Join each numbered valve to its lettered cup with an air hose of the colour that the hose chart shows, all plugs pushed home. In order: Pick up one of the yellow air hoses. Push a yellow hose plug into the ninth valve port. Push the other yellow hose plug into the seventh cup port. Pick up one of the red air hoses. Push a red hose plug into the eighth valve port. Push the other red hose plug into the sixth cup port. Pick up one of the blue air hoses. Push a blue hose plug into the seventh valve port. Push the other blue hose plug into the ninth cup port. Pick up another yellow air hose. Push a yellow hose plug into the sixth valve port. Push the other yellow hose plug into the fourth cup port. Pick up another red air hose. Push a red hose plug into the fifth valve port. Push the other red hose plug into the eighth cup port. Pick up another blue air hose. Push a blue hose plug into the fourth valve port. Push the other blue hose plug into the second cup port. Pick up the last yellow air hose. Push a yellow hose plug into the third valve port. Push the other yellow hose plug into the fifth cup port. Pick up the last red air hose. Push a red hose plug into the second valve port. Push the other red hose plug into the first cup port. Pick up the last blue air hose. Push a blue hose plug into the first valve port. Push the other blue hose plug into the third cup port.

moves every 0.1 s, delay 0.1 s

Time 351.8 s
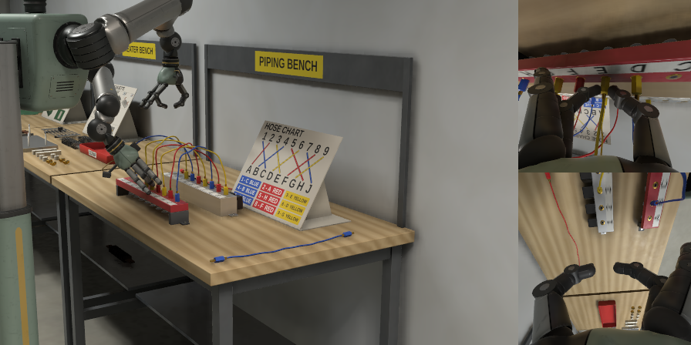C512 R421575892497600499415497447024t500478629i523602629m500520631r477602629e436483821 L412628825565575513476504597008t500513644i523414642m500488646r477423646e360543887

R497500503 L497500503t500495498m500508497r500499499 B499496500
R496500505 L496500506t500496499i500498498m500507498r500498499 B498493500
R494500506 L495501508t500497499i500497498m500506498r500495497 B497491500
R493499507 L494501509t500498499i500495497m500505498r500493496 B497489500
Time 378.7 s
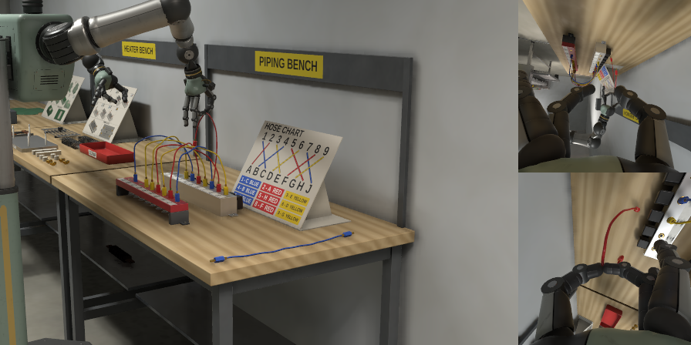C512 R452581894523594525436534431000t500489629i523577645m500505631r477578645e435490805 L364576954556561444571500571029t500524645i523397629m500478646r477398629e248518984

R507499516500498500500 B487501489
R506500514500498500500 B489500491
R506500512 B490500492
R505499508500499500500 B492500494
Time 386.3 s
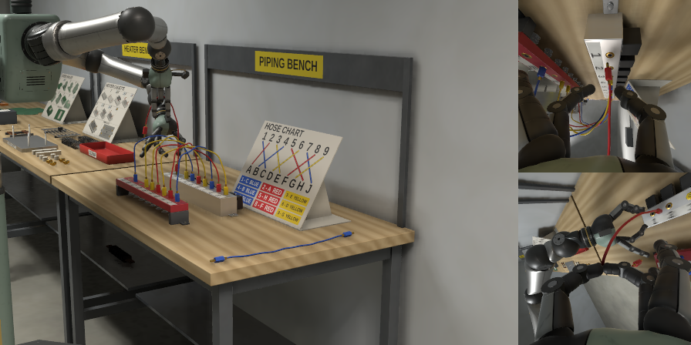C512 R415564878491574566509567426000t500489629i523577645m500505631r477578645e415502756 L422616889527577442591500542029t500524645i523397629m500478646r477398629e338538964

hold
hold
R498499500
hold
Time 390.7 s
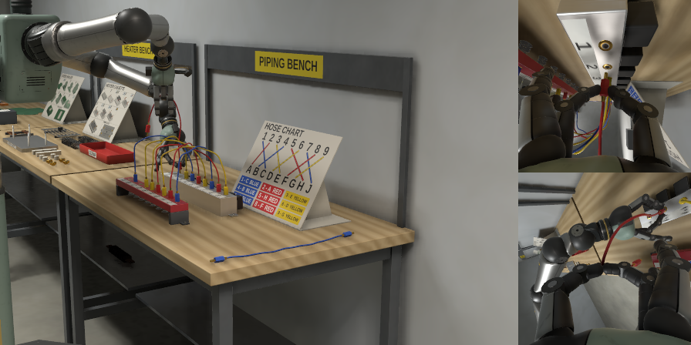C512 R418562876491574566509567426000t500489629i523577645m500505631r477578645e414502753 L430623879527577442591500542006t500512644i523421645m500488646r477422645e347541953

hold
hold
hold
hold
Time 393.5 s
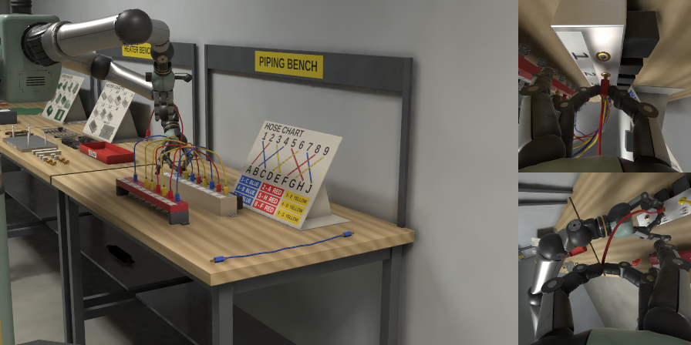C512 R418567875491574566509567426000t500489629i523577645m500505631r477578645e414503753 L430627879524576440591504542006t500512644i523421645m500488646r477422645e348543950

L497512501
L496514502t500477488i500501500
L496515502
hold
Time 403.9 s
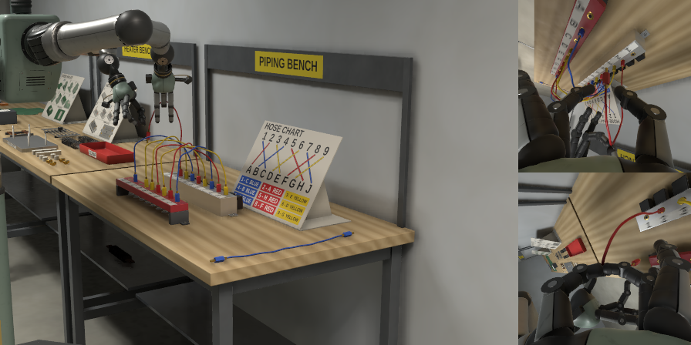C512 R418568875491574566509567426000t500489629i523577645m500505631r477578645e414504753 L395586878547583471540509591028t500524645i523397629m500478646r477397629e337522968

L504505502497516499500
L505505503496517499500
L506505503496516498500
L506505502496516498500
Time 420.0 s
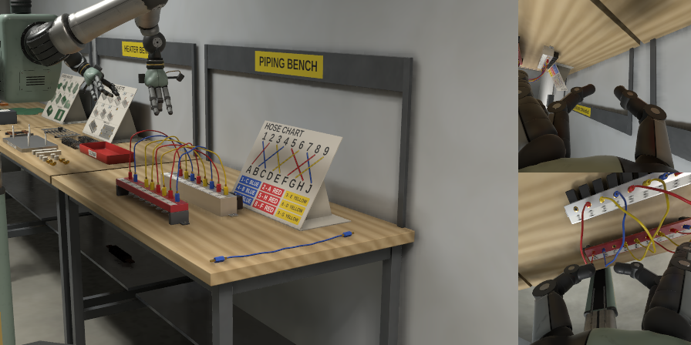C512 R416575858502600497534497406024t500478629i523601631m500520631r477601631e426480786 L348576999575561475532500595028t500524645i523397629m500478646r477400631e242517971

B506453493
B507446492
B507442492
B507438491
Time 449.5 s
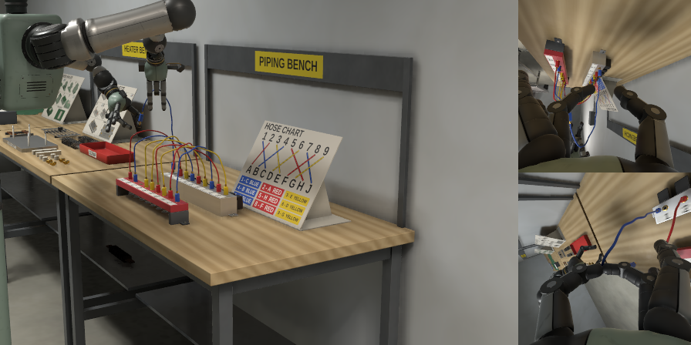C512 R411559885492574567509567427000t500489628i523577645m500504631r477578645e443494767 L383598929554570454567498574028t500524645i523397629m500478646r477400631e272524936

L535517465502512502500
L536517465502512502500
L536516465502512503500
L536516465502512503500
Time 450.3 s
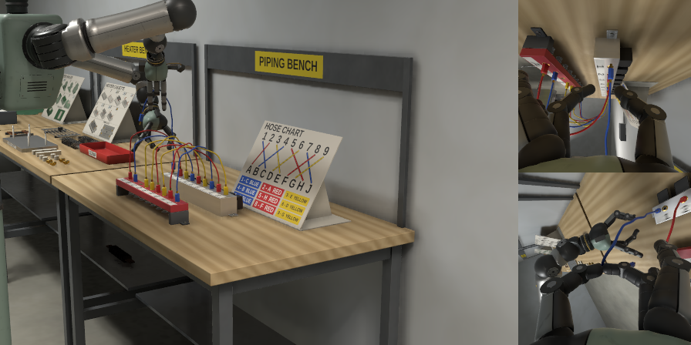C512 R411559884492574567509567427000t500489628i523577645m500504631r477578645e443493767 L415614900529576442589500545028t500524645i523397629m500478646r477400631e322529929

L510505488501503501500
L504501495
hold
hold
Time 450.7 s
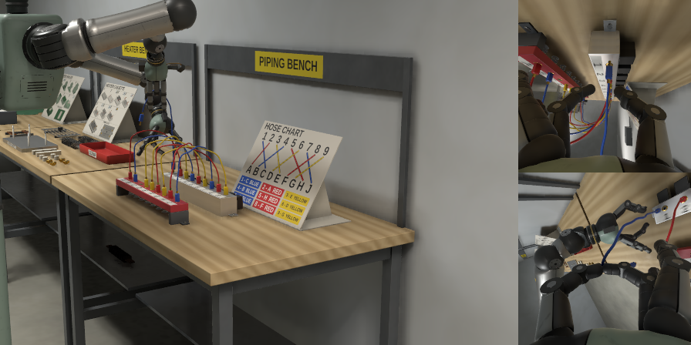C512 R411559884492574567509567427000t500489628i523577645m500504631r477578645e443493766 L418616897527577442591501543028t500524645i523397629m500478646r477400631e327530927

hold
hold
hold
hold
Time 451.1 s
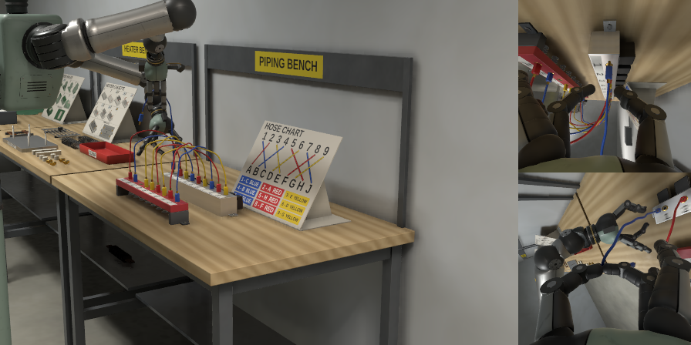C512 R411559884492574567509567427000t500489628i523577645m500504631r477578645e443493766 L418616897527577442590500543028t500524645i523397629m500478646r477400631e327530927

hold
hold
L498499500
hold
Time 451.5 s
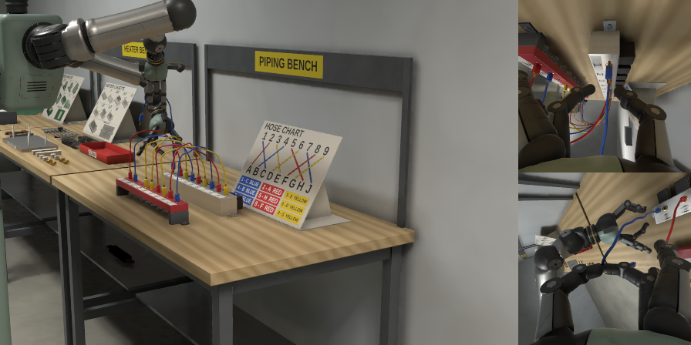C512 R411559884492574567509567427000t500489628i523577645m500504630r477578645e443493766 L418616897527577442590500543028t500524645i523397629m500478646r477400631e327530927

hold
hold
hold
hold
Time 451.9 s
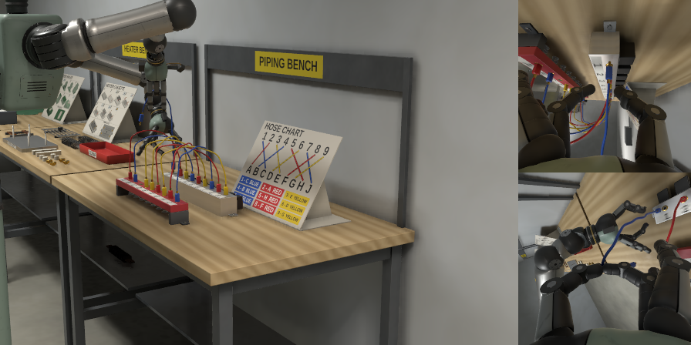C512 R411559884492574567509567427000t500489628i523577645m500504630r477578645e443493766 L417616897527577442590500543028t500524645i523397629m500478646r477400631e327530927

L501505497502499500500
L503510495504497501500
L505514493505496502500
L507516491505496502500
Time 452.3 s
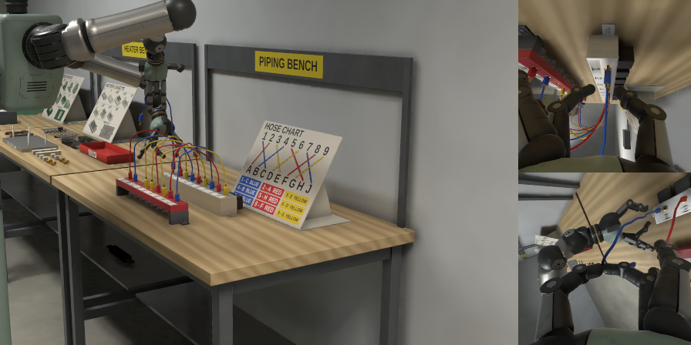C512 R411559884492574567509567427000t500489628i523577645m500504630r477578645e443493766 L419619896528579445589500545028t500524645i523397629m500478646r477400631e328531926

L507514490504497501500
L505509490t500499500m500501500r500498498
L503505491t500495500m500505500
L502503494500500500500t500492500m500508500
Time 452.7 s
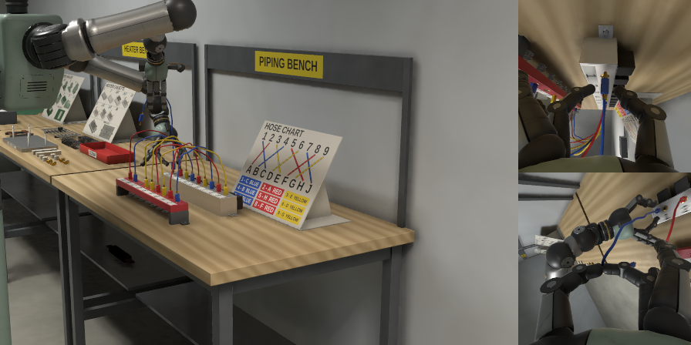C512 R411559884492574567509567427000t500489628i523577645m500504630r477578645e443493767 L422625892528582450588499548027t500523645i523397629m500479646r477400632e331534924

Rt500504498 L500501497t500496500m500504500
L499500499t500496500m500505500r500497497
Lm500501500
Lt500495498i500502502m500509497r500498498
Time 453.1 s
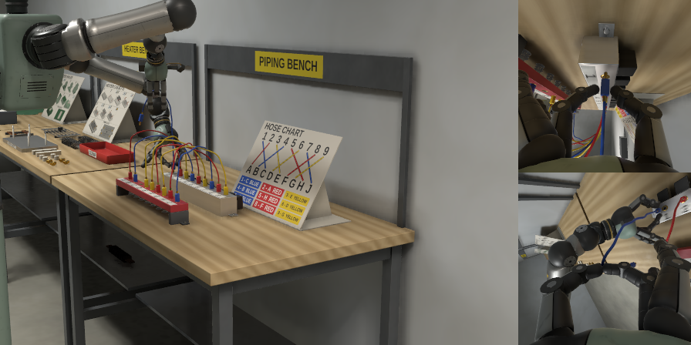C512 R411559884492574567509567427000t500489629i523577645m500504630r477578645e443493767 L422626891528582450588499548014t500517645i523397629m500485646r477401632e332535923

Lt500499500i500500501m500501500r500496497
hold
Lt500491497i500502502m500513495r500498498
Lt500482492i500504504m500528485r500503502
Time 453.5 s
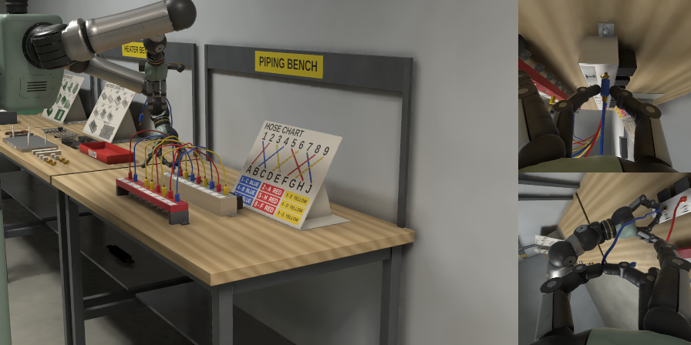C512 R411559884492574567509567427000t500489629i523577645m500504630r477578645e443493766 L422626891528582450588499548012t500516644i523398630m500487646r477398630e332535923

Lt500475487i500506505m500535477r500506505
Li500508506m500534478r500506505
R499498498 L499497499t500476487m500534478r500506505
R500497497 L499495498499501500500i500507505r500507505
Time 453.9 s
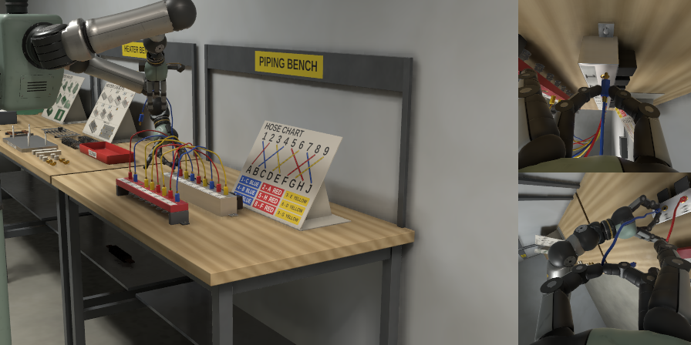C512 R411559884492574567509567427000t500489629i523577645m500504630r477578645e443493766 L422626891528582450588499548007t500514644i523406636m500490645r477404635e332535923

R501495495 L501494496498502499500i500507504r500507505
R501495494 L502495494496504498500i500507504r500507504
R501496495 L502496494495505498500i500506504r500506504
R501497496 L501498494496504498500i500507504r500505503
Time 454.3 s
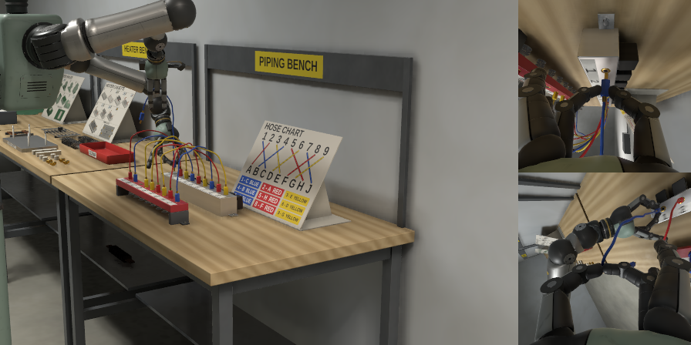C512 R412557883492574567509567427000t500489629i523577645m500504630r477578645e443493765 L423624890527579445590500544007t500513644i523414641m500489645r477413641e333534923

Li500505503r500505502
L499500498499501499500i500502501r500502501
Li500501500r500503501
L498499500r500504502
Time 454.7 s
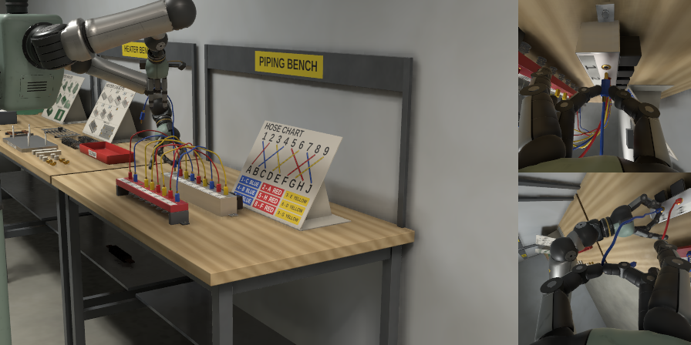C512 R412557882491574567509567427000t500489629i523577645m500504630r477578645e443493764 L424624888527577442591499541007t500513644i523419644m500489645r477417643e334535922

hold
Li500502501r500503501
hold
hold
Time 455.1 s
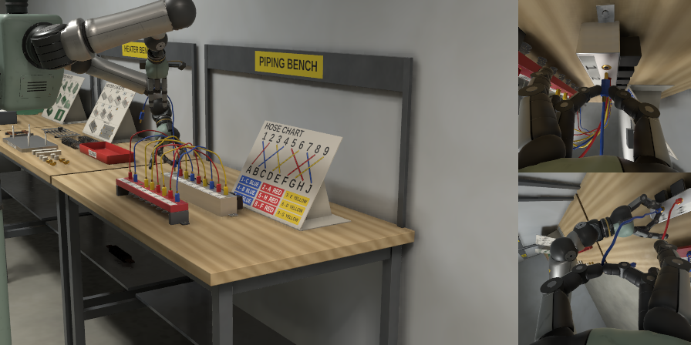C512 R412557882492574567509567427000t500489629i523577645m500504630r477578645e443493764 L423624889527577442591499541007t500513644i523420644m500489645r477422645e334535922

hold
hold
R498499500
hold
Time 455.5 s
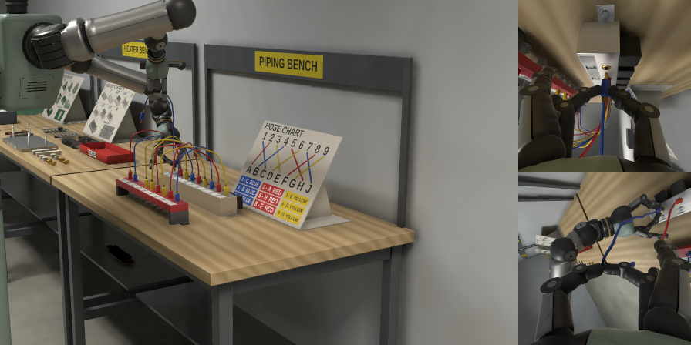C512 R412557882491574567509567427000t500489629i523577645m500504630r477578645e443493764 L423624889527577442591499541007t500513644i523421645m500489645r477422645e334535922

R498499500
hold
hold
hold
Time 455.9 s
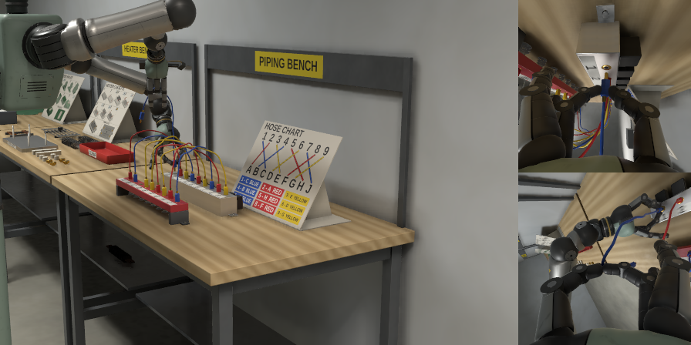C512 R412557882492574567509567427000t500489629i523577645m500504630r477578645e443493764 L423624889527577442591499541007t500513644i523421645m500489645r477422645e334535922

hold
R499501499 L500502499499500502500
R499503499 L500505499499500504500
R499504499 L500507498499500503500
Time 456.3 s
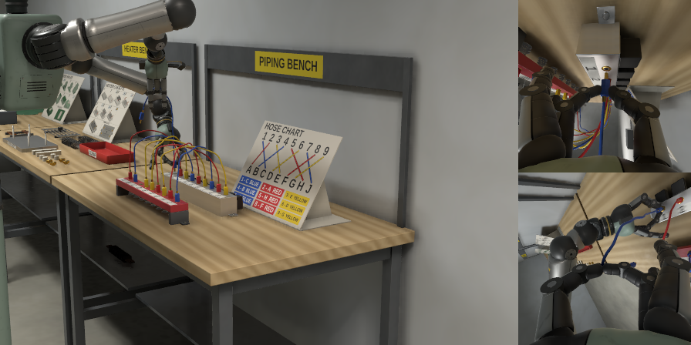C512 R412557882492574567509567427000t500489629i523577645m500504630r477578645e443493764 L424624889525577441591502541007t500513643i523421645m500489645r477422645e335535921

R499505499 L500507499
R499506499 L498507499
R498506499 L498507499
R499506500 L497510499
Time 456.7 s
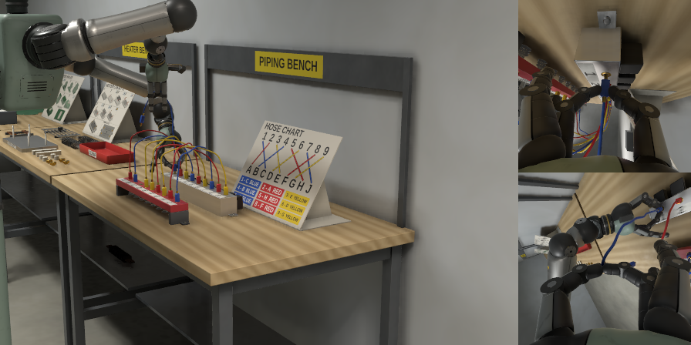C512 R412560882491574567509567427000t500489629i523577645m500504630r477578645e443494764 L424627889524577441591503541006t500513643i523421645m500489645r477422645e337536919

R500506500 L497512500
R500505500 L497512500
R500504500 L496514499
L496515499
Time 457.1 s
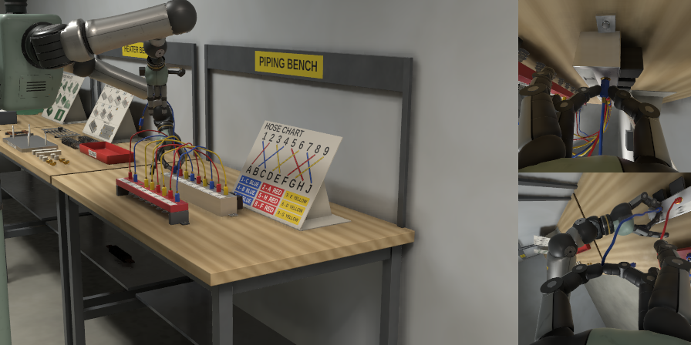C512 R412562882492574567509567427000t500489629i523577645m500504630r477578645e444496765 L424630889525576440591503541006t500513643i523421645m500489645r477422645e338538918

hold
L496508499
L497504499t500479490i500501500m500533480
L498502499t500481491m500530483
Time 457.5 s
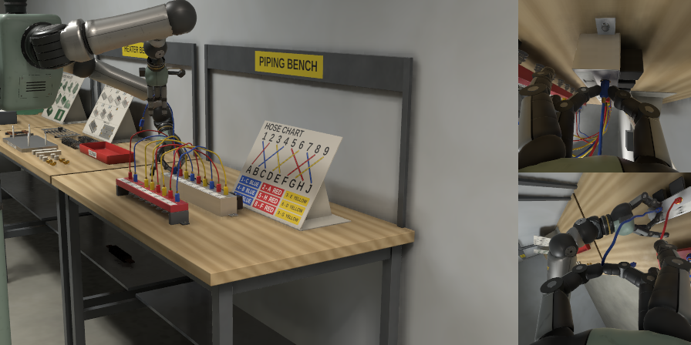C512 R412563882492574567509567427000t500489629i523577645m500504630r477578645e444497765 L424630889525576440591503541006t500513643i523422645m500489645r477422645e338538918

L498501499t500483492m500528485
L498500499t500485493m500526487
Lt500486494m500524488
Lt500486494m500522489
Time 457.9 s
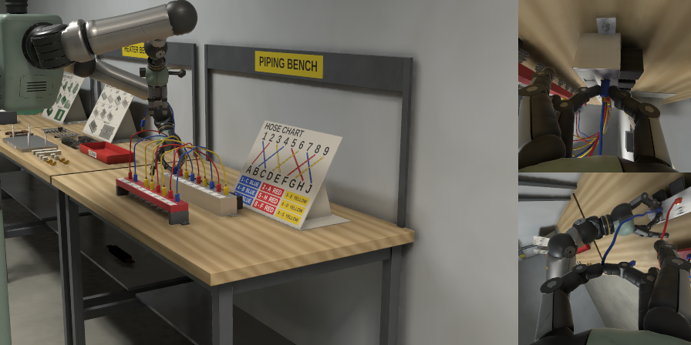C512 R412563882491574567509567427000t500489629i523577645m500504630r477578645e444497765 L424630889524577441591503541007t500513643i523422645m500489645r477422645e338538918

Lt500487495m500521490
Lt500488495m500519491
Lt500489496m500518492
hold
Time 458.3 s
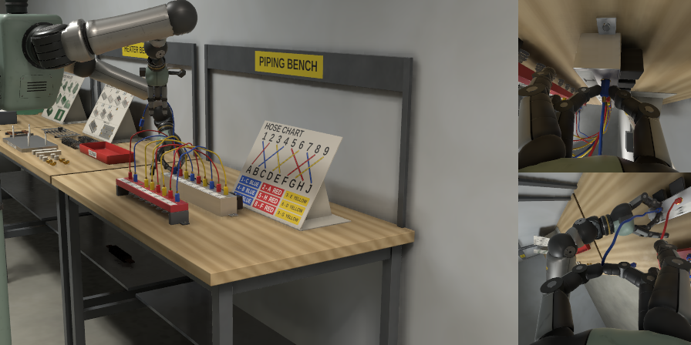C512 R412563882492574567509567427000t500489629i523577645m500504630r477578645e444496765 L424630889524577441591503541007t500514644i523422645m500489645r477422645e338538918

Lt500490496m500517493
Lm500515493
Lt500491497m500514494
Lt500492497m500513495
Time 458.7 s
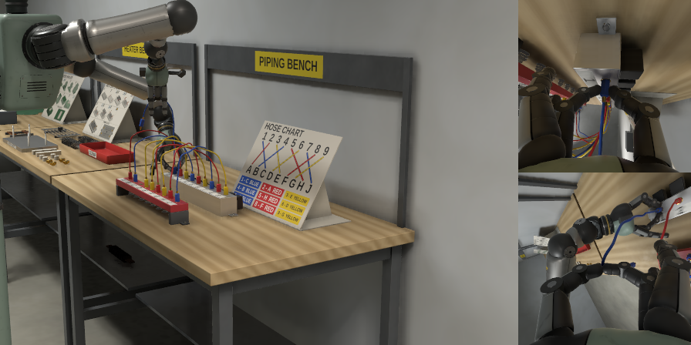C512 R412563882492574567509567427000t500489629i523577645m500504630r477578645e444496765 L424630889524577441591503541008t500514644i523422645m500489646r477422645e338538918

hold
Lm500512495
Lt500493497
Lm500511496
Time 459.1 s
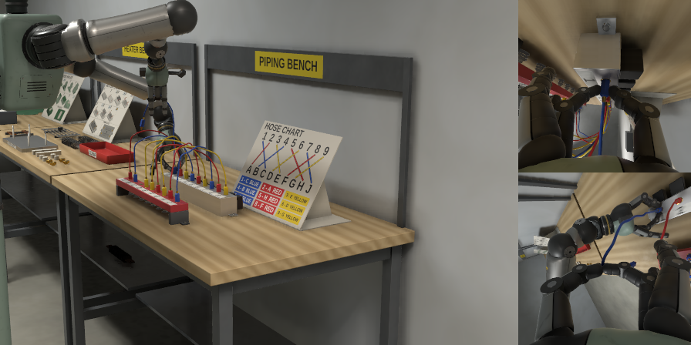C512 R412563882492574567509567427000t500489629i523577645m500504630r477578645e444496765 L424630889524577441591503541008t500514644i523422645m500488646r477422645e338538918

Lt500493498
hold
hold
hold
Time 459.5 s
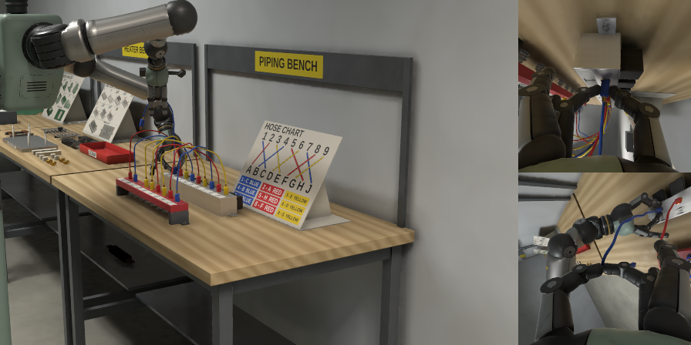C512 R412563882492574567509567427000t500489629i523577645m500504630r477578645e444496765 L424630889524577441591503541008t500514644i523422645m500488646r477422645e338538918

Lt500494498m500509497
Lt500495498m500508497
Lt500496498i500499500m500507497
Lt500496499i500498499m500506498r500498499
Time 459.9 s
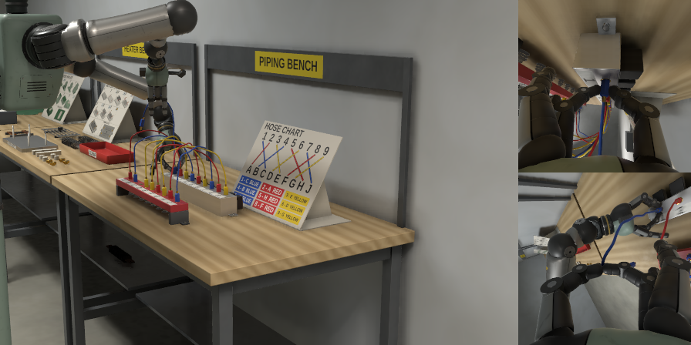C512 R412563882492574567509567427000t500489629i523577645m500504630r477578645e444496765 L424630889524577441591503541009t500514644i523422645m500488646r477422645e338538918

Li500497498r500497499
Lt500498499i500499499m500504499r500498499
Lt500499500i500501501m500501500r500501501
L498502498t500501500m500499500
Lr500502501
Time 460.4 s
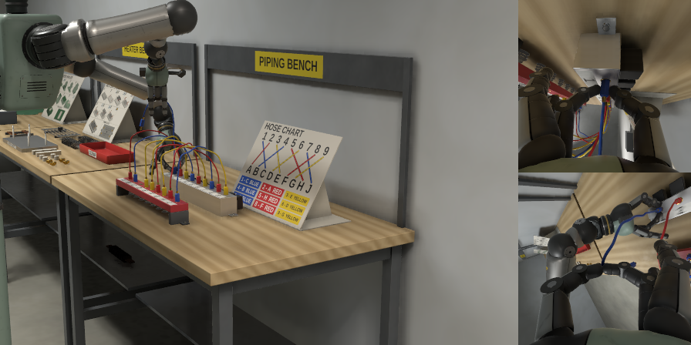C512 R412563882492574567509567427000t500489629i523577645m500504630r477578645e444496765 L424630889524577441591503541010t500515644i523420644m500487646r477420644e338538918

Lt500501500m500499500
R498499499 L499499499t500501500m500499500
Lt500505500m500496500
Lt500508500i500488493m500493500r500488493
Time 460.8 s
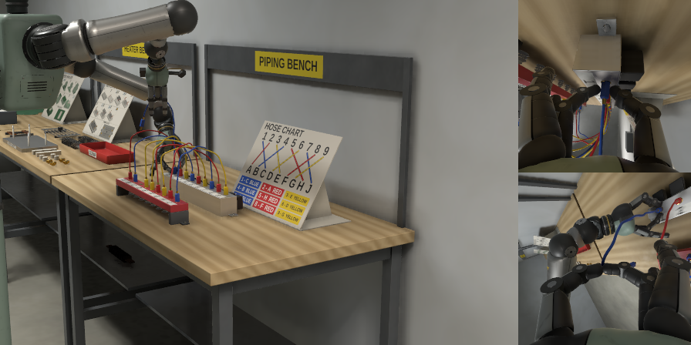C512 R412563882491574567509567427000t500489629i523577645m500504630r477578645e444496765 L424630888524577441591503541013t500516645i523422645m500486646r477422645e338538918

Lt500506500i500486492m500493500r500483490
Li500486492r500484490
Li500487491r500488492
Lt500501500i500490492r500491494
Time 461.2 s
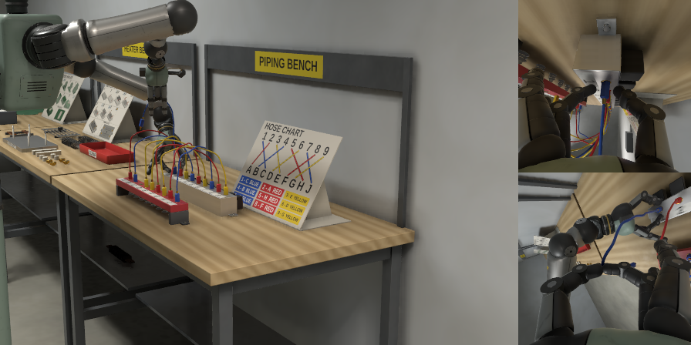C512 R412563882492574567509567427000t500489629i523577645m500504630r477578645e444496765 L424630888524577441591503541026t500523645i523408638m500479646r477408637e338538918

Li500495496r500493495
Li500496496
L498498500
L497494503i500496496r500499499
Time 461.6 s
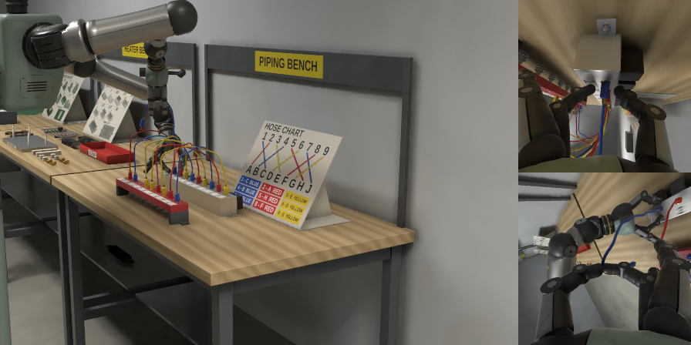C512 R412563882491574567509567427000t500489629i523577645m500504630r477578645e444496765 L424630888524577441591503541027t500523645i523401632m500479646r477398630e338538918

L494489507500499500500i500496496
L490483511500498501500i500496496
L482478514500496501500
L473474514501493502500
